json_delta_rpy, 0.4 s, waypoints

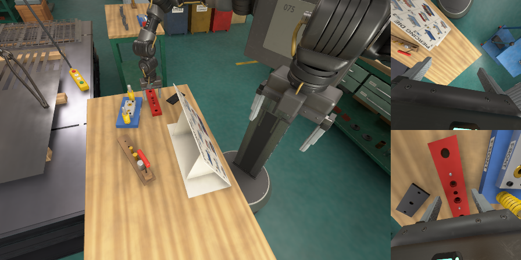R 330 -569 900, 0 0 -100, 88 -48 0, 72. L 510 132 1336, -1 0 -100, 0 100 0, 110. Base. Camera 844 169 1635, -52 -40 -76, -67 74 6

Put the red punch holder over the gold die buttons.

{"right": {"position": {"x": -0.3, "y": 2.3, "z": -35.4}}, "left": {"position": {"x": 0.2, "y": 0.0, "z": -0.1}}}
